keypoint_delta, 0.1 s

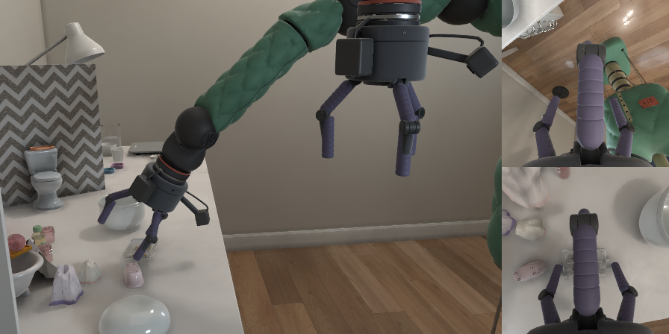R -225 340 806, -55 84 2, -42 -30 86, 102. L 143 125 513, 0 100 0, -14 0 99, 102. Camera 369, 0 25 97, 100 0 0

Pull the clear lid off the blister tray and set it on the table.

R499499504501498494501503496 L500500500500500500500500500
